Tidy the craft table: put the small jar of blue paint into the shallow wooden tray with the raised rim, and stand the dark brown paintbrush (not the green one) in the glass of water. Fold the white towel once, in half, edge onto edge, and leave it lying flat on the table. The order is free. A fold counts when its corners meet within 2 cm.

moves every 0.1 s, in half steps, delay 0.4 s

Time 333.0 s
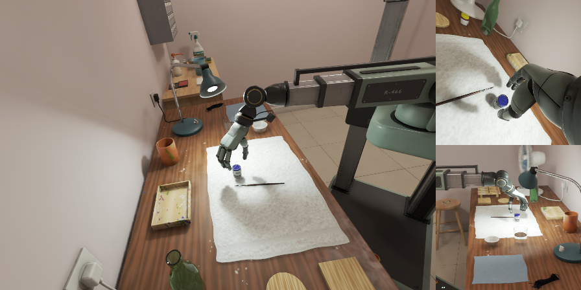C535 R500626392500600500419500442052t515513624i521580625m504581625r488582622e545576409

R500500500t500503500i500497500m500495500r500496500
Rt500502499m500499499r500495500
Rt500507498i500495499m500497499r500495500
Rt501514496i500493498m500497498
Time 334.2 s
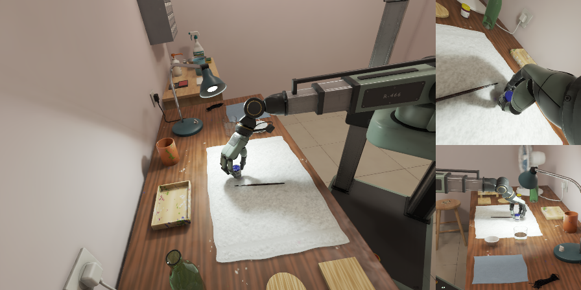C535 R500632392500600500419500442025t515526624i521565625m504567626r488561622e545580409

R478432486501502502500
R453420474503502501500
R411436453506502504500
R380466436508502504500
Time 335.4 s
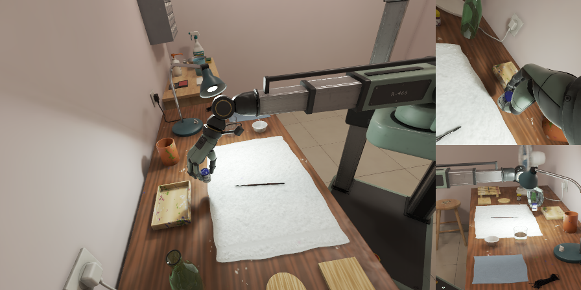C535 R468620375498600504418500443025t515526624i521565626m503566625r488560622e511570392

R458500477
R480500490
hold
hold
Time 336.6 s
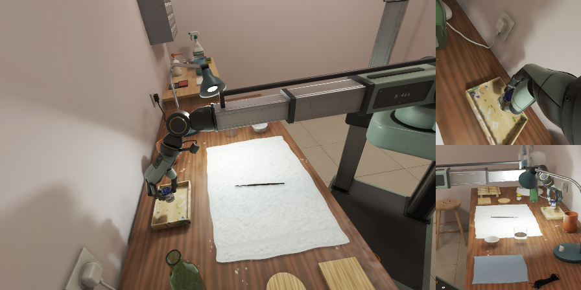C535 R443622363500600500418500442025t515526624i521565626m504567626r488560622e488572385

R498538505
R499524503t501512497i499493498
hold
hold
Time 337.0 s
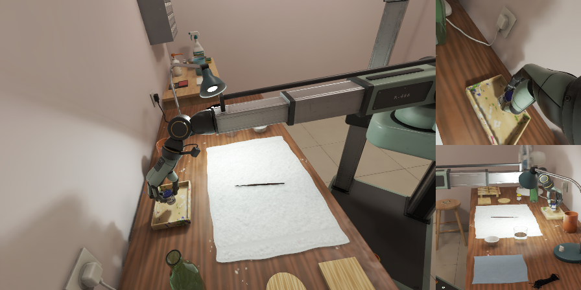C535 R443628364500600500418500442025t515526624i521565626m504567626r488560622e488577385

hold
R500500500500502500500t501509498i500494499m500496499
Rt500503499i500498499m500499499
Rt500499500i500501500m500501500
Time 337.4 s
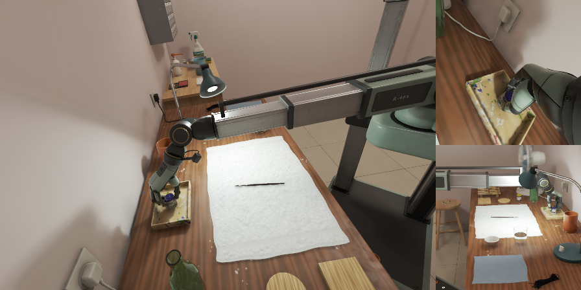C535 R443632364500600500418500442025t515526624i521565626m504567626r488560622e488580386

Rr500501500
Ri500501500m500501500r500502500
R502496499t500499500i500501500m500501500r500502500
R502484499t500497500i500503500m500503500r500504500
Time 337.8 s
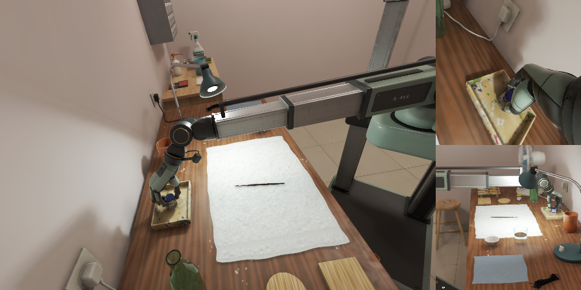C535 R443632365500600500418500443027t515524624i521565625m504567626r488560622e488580386

R501466497t500494500i500508500m500506500r500508500
R499440498500498500500i500508500m500507500r500511500
R499422498m500504500r500510500
R500422500t501499500
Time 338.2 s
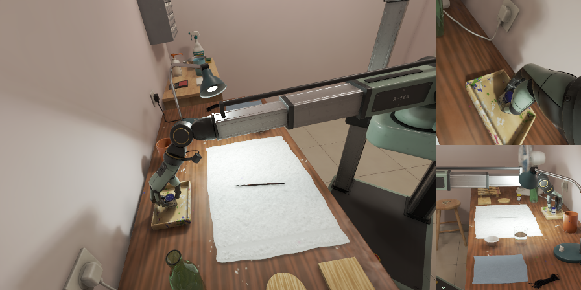C535 R443632365500600500418500443030t515523625i521567626m504569626r488562622e488580386

R500438500
R500460500
Rt500501500
hold
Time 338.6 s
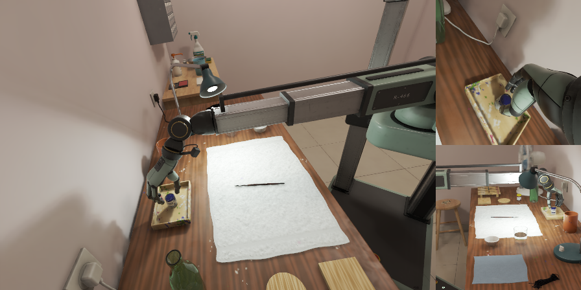C535 R443623364500600500418500442042t514518625i521575626m504575626r488574622e488571386

hold
hold
hold
Rt500497501i500505501m500496498r500499500
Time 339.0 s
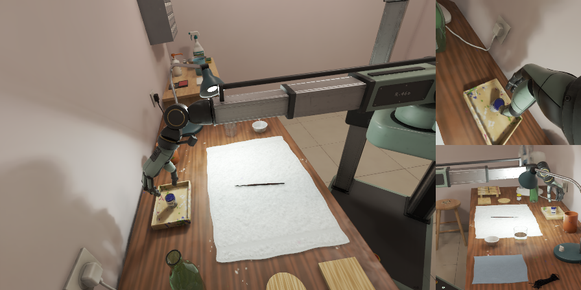C535 R443616365500600500418500442042t515518625i521575626m504575626r488576622e488567386

Rt500487501i498515501m500482487r500486494
Rt500477500i496524499m501470468r501470477
Rt500475498i495523497m502476459r502468458
Rt500482497i496515497m502489466r504483456
Rm501498486r501495471
Rm500499494r500500489
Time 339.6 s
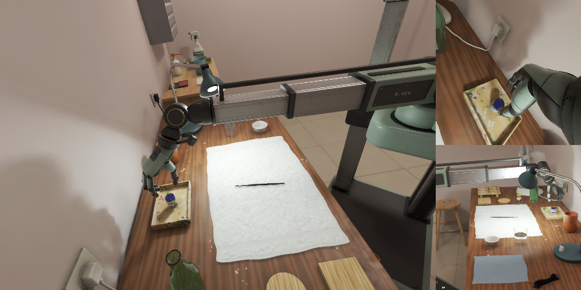C535 R443616365500600500418500442052t515506626i519591627m505555610r486558613e488567386

Rm500500496r500500496
R504500499t500506502i500498501
R517500500501496502500t500510502i500495502
R538502506501488504500t500512501i500492502
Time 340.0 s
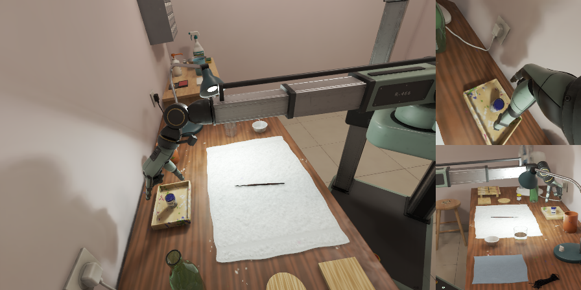C535 R443616365500600500418500442072t515488623i515606624m506543578r490540568e488567386

R574506510504478505500t500511499i500490501
R605510516504468505500t500509495i500491500
R636514520505460507500t500509489i500494498
R655514524505454507500t500509486i500494494
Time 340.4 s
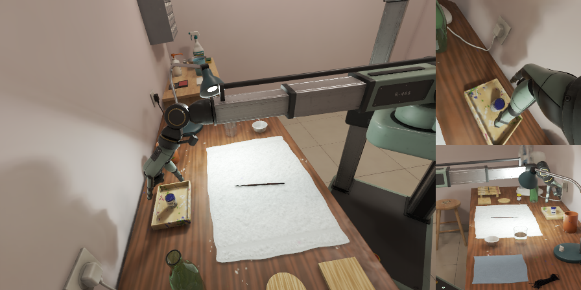C535 R445616365500600500420500441059t515498625i515600626m506544574r490540567e490567386

R664516526505450507500t501509487i500492489
R666516527505450507500t501509492i500491485
R666518527505448507500t501510496i501491488
R666518527505448507500t501510499i501492494
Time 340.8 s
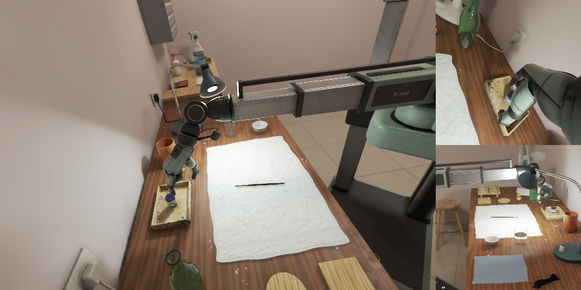C535 R464619368495600502433498426040t515511614i515588624m506544574r490540567e507569392

R666518527505448507500t501510500i501491498
R666518527505450507500i501490500
R662522526505452507500i501495500
R653528525505454507500i501495500
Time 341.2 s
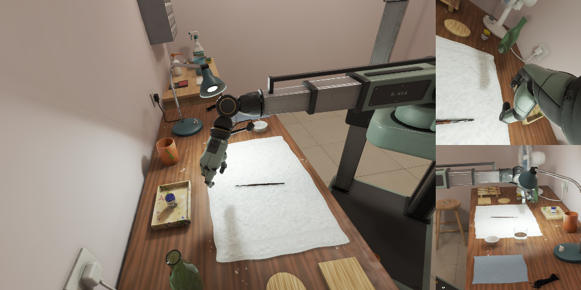C535 R490621372490599503457498410021t517523606i516576608m506544574r490540567e529572398

R623544519504462505500t500497500i501496500
R589558513503472503500t500499500
R551564508503484501500t500498499i500498499
R525558504502492499500t500503498i500496498m500500499r500500498
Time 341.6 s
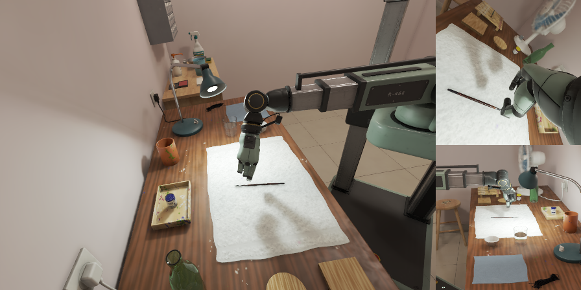C535 R516625377484599501483499402010t518530607i517567608m506544574r490540567e550574404

R509538501t500501500i499500500m500500501r500500499
Rt500502500i500498500m500500499
Rt500500501i500502501m500500501r500500501
Ri500501500
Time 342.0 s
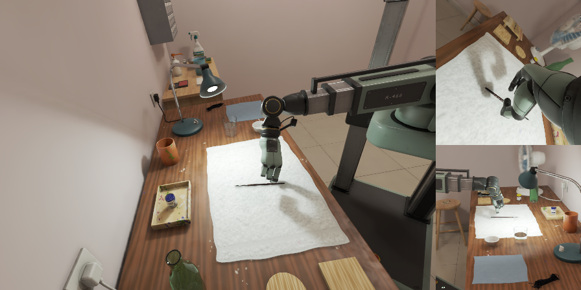C535 R528634379482598501495500400009t518529606i518563607m506544574r490540566e560582405

hold
hold
R499502498
R501506496500498500500
R500510494
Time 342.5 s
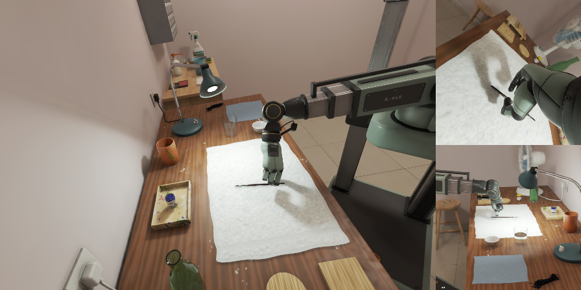C535 R528637379482598501496500400008t518530607i518563608m506543574r490540566e560584405

R501512491
R499512492
R500510494
R499510496
R499508498
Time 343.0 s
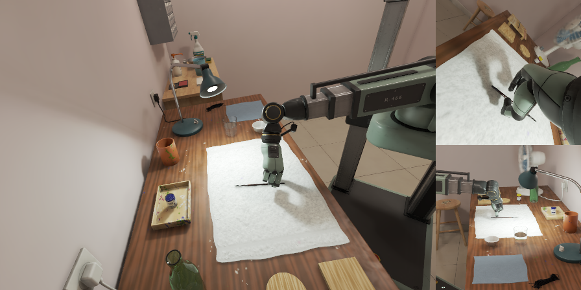C535 R528638378482598501496500400008t518530607i518563608m506543574r490540566e559585405

R499506498
R499506498
R499506498
R500506500
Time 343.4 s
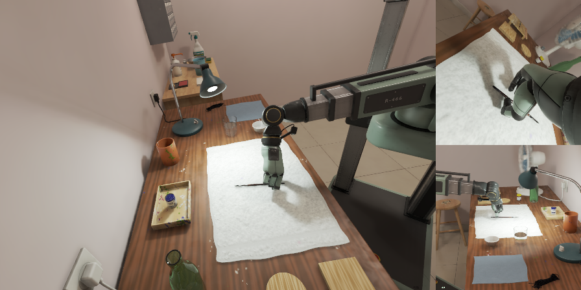C535 R528640377482598501496500400008t518530607i518563608m506543574r490540566e559586404

R500506500
R500506500
hold
R499506498
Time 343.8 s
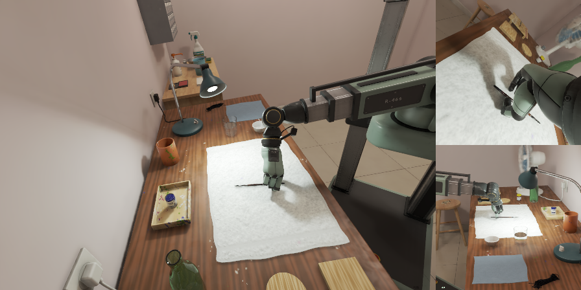C535 R528641377482598501496500400008t518530607i518563608m506543574r490540566e559587404

hold
R499506498
R500500500
hold
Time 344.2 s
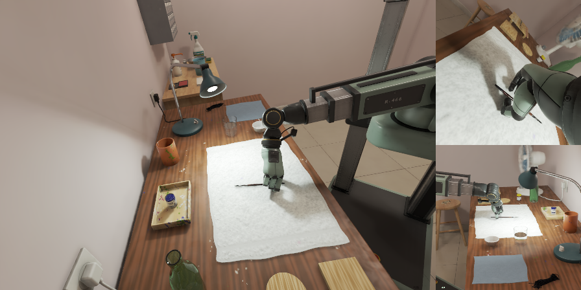C535 R528642377482598501496500400008t518530607i518563608m506543574r490540566e559588404

hold
Ri500501501
hold
hold
R499498498i499500501
R499496498
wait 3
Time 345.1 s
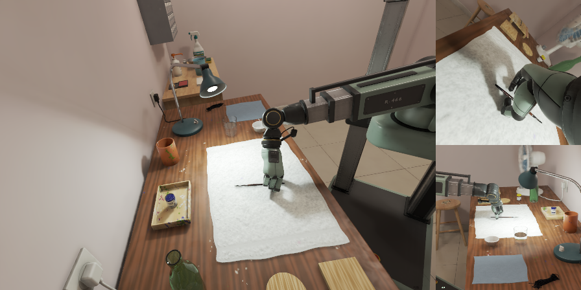C535 R528642377482598501496500400008t517530606i518564608m506543574r490540566e559588404

Rt500502500i500498500
Rt500505500i501494500
Ri501494499
Ri501494499
Ri501494500
Rt500501500
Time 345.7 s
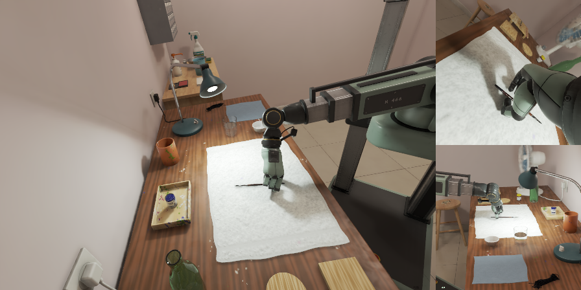C535 R528641377482598501496500400007t518531607i518563609m506543574r490540566e559588404

Rt500502500i500495500
Rt500503500i500495499
R498498501t500501500i501495498
R498490501t501502499i501496498m500500499
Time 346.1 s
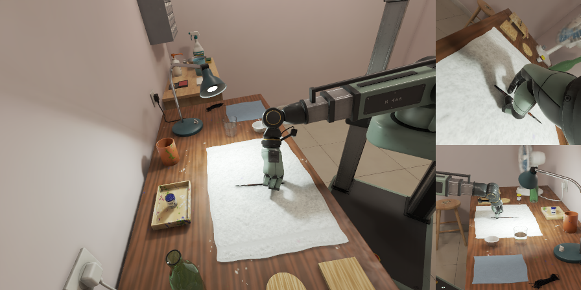C535 R528641377482598501496500400000t517535607i519555608m506543574r490540566e559588404

R498478501t500505497i501494496m500500497r500500497
R499460498t501506496
R499446498m500500497r500500497
R499442498m500500497r500500497
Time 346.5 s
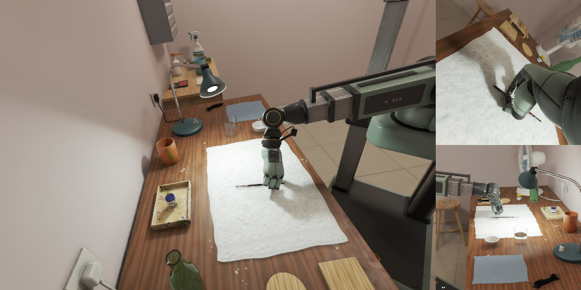C535 R528641377482598501496500400000t517536607i519552609m506543574r490540566e559587404

R500448500m500500497r500500497
R500464500m500500497r500500497
hold
Rm500500497r500501497
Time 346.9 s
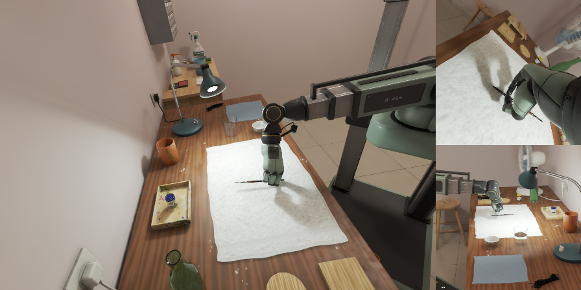C535 R528635377482598501496500400000t518535607i519551608m506544571r490540563e559581404

hold
R499500498m500500497r500501498
hold
R504494505497502499500m500501498r500501499
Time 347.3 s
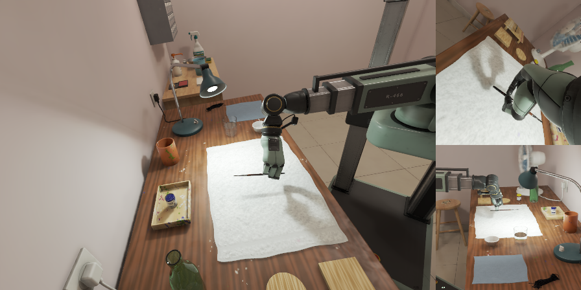C535 R528629377482598501496500400000t518535607i519551608m507544567r490541559e559578404

R510482518491508499500
R523462541480520498500
R536440566468532499500
R544420590457544498500
R546406609449552494500
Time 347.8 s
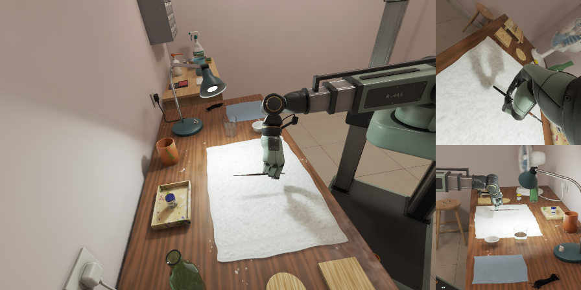C535 R529629378483598500496500400000t518535607i519551608m507544563r490542556e560578405

R542402621445558489500
R533404624443560484500
R518412625443560477500
R503418624444558473500
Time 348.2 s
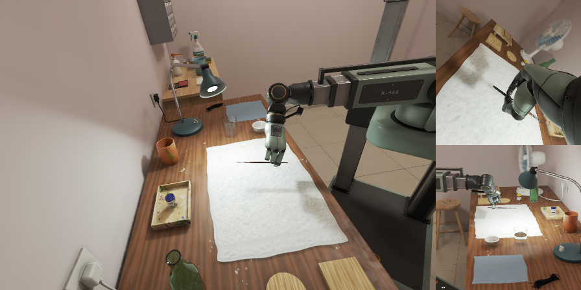C535 R534619388482597486478482404000t518535607i519551608m507545563r490543556e572574421

R488426623444556467500
R473434622444554462500
R459442618444550456500
R445450615445546451500
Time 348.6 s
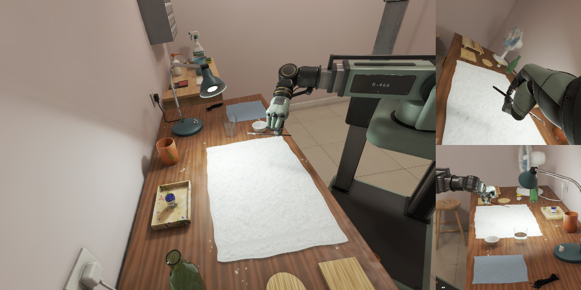C535 R539604407482591462447458426000t518535607i519551608m507545563r490543556e583571440

R429458612445542447500
R417466609447540444500
R404474608448536442500
R394482603447530440500
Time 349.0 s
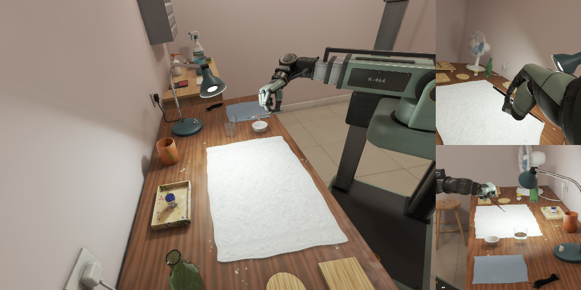C535 R535593426486579440420455460000t518535607i519551608m507545563r490543556e582569457

R382490598449526437500
R372496595448522436500
R368502589452518434500
R369508580453514438500
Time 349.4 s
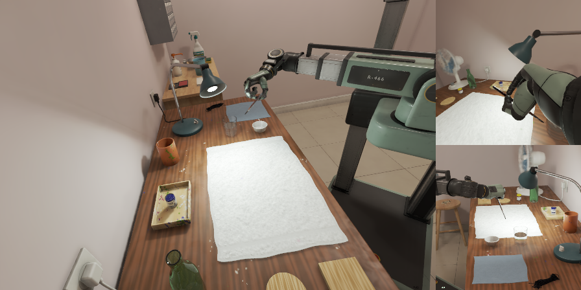C535 R522587443493561421404476490000t518535607i519551608m507545563r490543556e569567474

R385510565461510448500
R411508548472506461500
R443504531483504474500
R471502514491502486500
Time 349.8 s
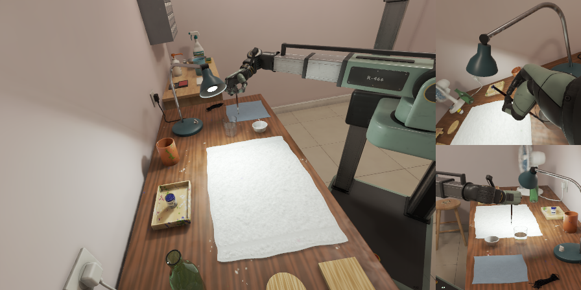C535 R503586458501537407401511504000t518535607i519551608m507545563r490543556e546569491

hold
hold
R499498496
hold
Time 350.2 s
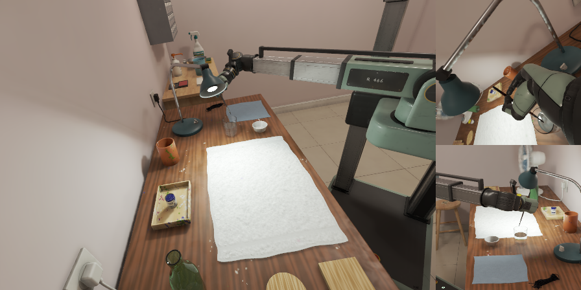C535 R488586466504521402406533503000t518535607i519551608m507545563r490543556e533571500

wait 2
R502512499
R506526498
R508550499
R513564500
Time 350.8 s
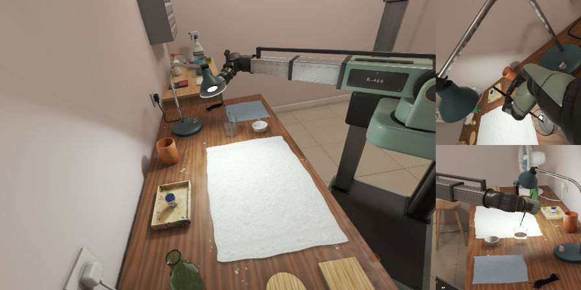C535 R488586466504520402406534503000t518535607i519551608m507545563r490543556e533571500

R513576500
R513576500
R510564499
R508552499
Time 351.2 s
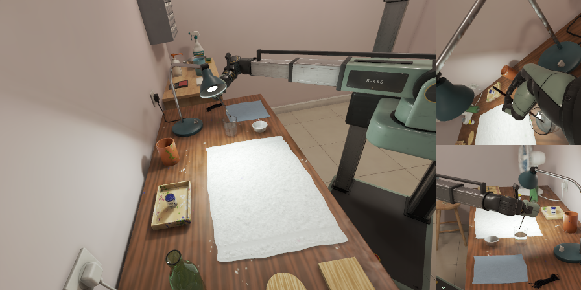C535 R489593466503519402406534503000t518535607i519551608m507545563r490543556e534576500

R508540499
R506532500
R504520499
hold
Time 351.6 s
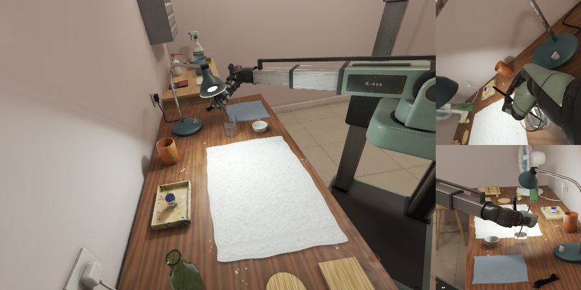C535 R491604466504519402406534503000t518535607i519551608m507545563r490543556e535586500

hold
hold
hold
Rt500503499i501497499
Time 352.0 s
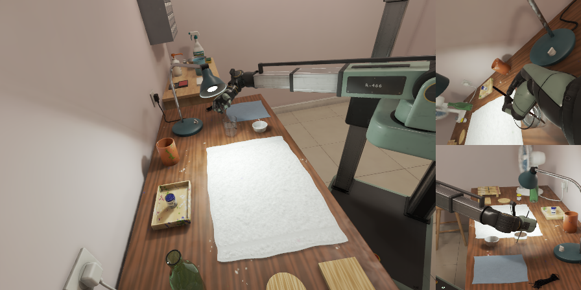C535 R491608467503519402406534503000t518535607i519551608m507545563r490543556e536590500

R499498498499500498500t501500500i500499500
Rt500499500i500501500
R500498500
R500496511t500498500i500502500
R498492526501500502500t500496500i499508500m500500502r500499504
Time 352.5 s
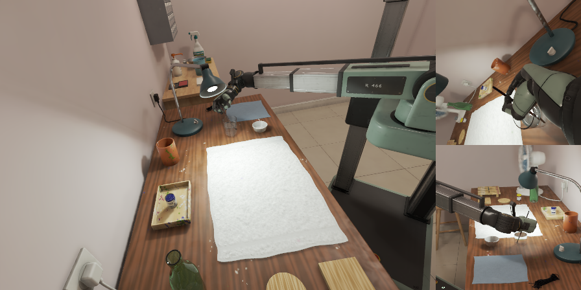C535 R491609467504519402406534503000t518535607i519551608m507545563r490543556e536590500

R498488549t499494500i498511500m500498507r500498506
R496486563t499492499i498512499m500499509r500498506
R498486562t499493500i499508499r500499505
R499488551t500497500i500505500m500501504r500500504
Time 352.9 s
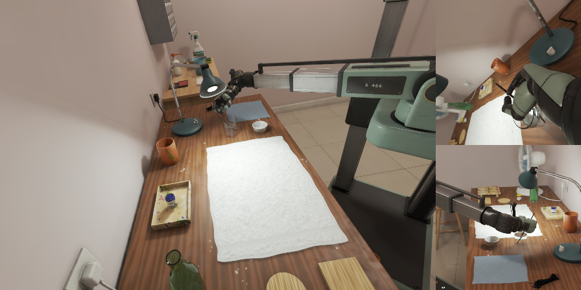C535 R491608468504519402406535503002t518533607i519555608m507545564r490542557e536590502

R500490532
Rt500502499
hold
R499498498t500501500
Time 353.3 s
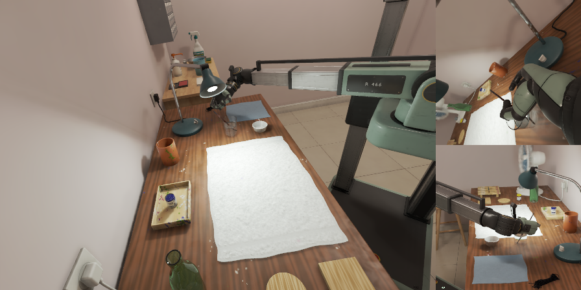C535 R491606478503519402406534503016t517524607i517567607m507544573r490540565e535588511

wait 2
R509484495508500497500
R523466492518500496500
R546440480533498493500
R567426462548496492500
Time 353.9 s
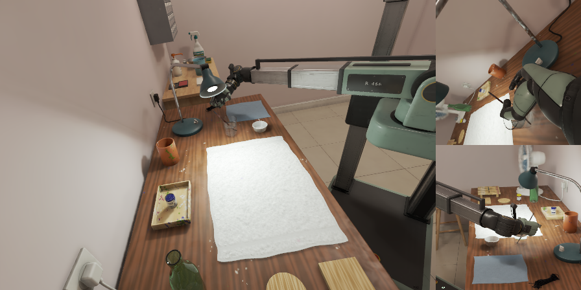C535 R491606480503519402406534503015t517526607i518568608m507544574r490540566e535588513

R583430429559492494500
R592448398563486499500
R587482374559482505500
R579512362550480510500
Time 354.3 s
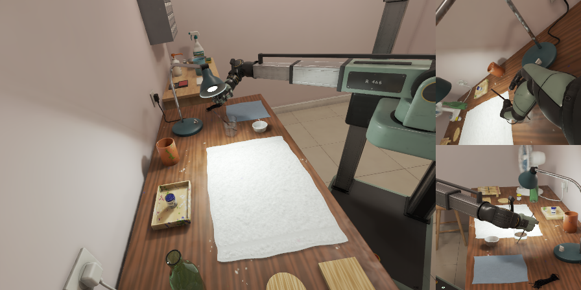C535 R497599478505533406407536508015t517526607i518568608m507544574r490540566e540575508

R564538355541478513500
R550550353535478515500
R534554348531478515500
R521554347531480515500
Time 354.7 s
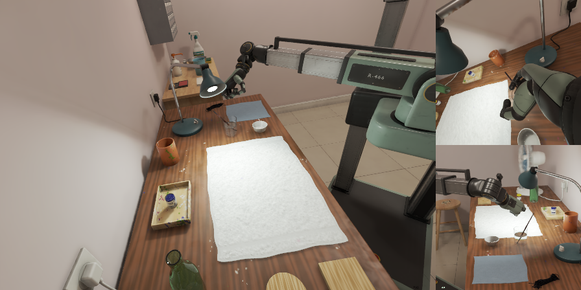C535 R511595461511562422406532512015t517526607i518568608m507544574r490540566e552560484

R504550342528482514500
R493546339528484514500
R480540340528486514500
R472536340528488514500
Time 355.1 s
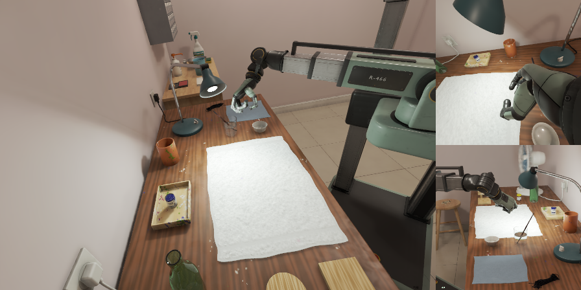C535 R518604438514576437403522505015t517526607i518568608m507544574r490540566e560564458

R462534342527488512500
R455532342527488512500
R447528343527490510500
R443526342525490510500
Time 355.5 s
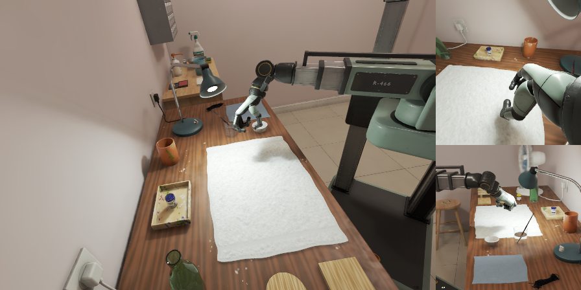C535 R517611416513585449401516500015t517526607i518568608m507544574r490540566e561567439

R437524344525492510500
R435522345525492510500
R434522347525492510500
R434522347524492509500
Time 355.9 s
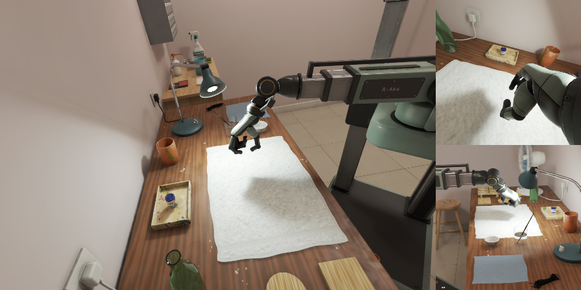C535 R508618388511593466401510495015t517526607i518568608m507544574r490540566e555570409

R434522347522492509500
R434522347522492509500
R435524351523492511500
R440530358522492509500
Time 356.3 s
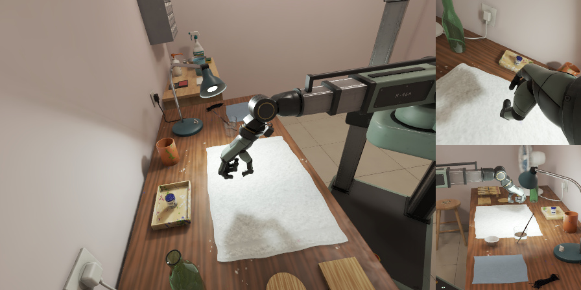C535 R498622364507598480400505492015t517526607i518568608m507544574r490540566e546572384

R450544382520494508500
R463556411515496505500
R478560448
R489554474
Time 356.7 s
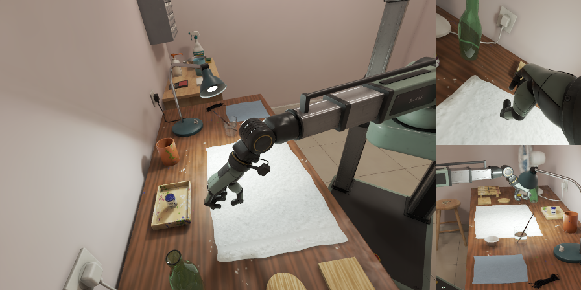C535 R487626341503600494401502488015t517526607i518568608m507544574r490540566e536575359

R497536491
R499518498
hold
hold
